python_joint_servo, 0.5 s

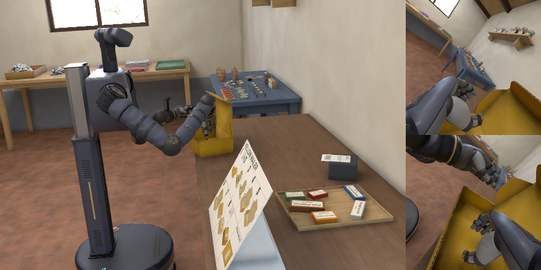R joints 50 21 -47 98 -106 85 147, 483 -5 867, 1 0 -100, -2 100 0, 52, tips 15 14 125, 21 79 125, 4 82 126, -13 80 121, -27 82 109. L joints 7 8 -52 128 99 104 -44, 442 160 955, 97 14 -18, 13 -99 -7, 41, tips 15 -19 124, 21 -75 125, 4 -75 125, -12 -75 121, -27 -77 109. Torso joints 631. Base. Camera 386 -2010 1517, 4 95 -31, 100 -6 -6
right.servo_j([0.869, 0.367, -0.823, 1.716, -1.855, 1.482, 2.562])
right.gripper.move(0.052)
right.move_thumb(0.015, 0.014, 0.125)
right.move_index(0.021, 0.079, 0.125)
right.move_middle(0.004, 0.082, 0.126)
right.move_ring(-0.013, 0.080, 0.121)
right.move_little(-0.027, 0.082, 0.109)
left.servo_j([0.117, 0.137, -0.900, 2.227, 1.730, 1.820, -0.773])
left.gripper.move(0.041)
left.move_thumb(0.015, -0.019, 0.124)
left.move_index(0.021, -0.075, 0.125)
left.move_middle(0.004, -0.075, 0.125)
left.move_ring(-0.012, -0.075, 0.121)
left.move_little(-0.027, -0.077, 0.109)
torso.move(0.631)
base.move(0.000, 0.000, 0.000)

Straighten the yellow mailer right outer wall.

right.servo_j([0.931, 0.430, -0.777, 1.616, -1.670, 1.604, 2.290])
right.gripper.move(0.044)
right.move_thumb(0.015, 0.016, 0.124)
right.move_index(0.021, 0.078, 0.125)
right.move_middle(0.004, 0.077, 0.126)
right.move_ring(-0.013, 0.078, 0.121)
right.move_little(-0.027, 0.080, 0.109)
left.servo_j([0.114, 0.139, -0.901, 2.227, 1.730, 1.820, -0.771])
left.gripper.move(0.042)
left.move_thumb(0.015, -0.018, 0.124)
left.move_ring(-0.013, -0.075, 0.121)
left.move_little(-0.028, -0.078, 0.109)
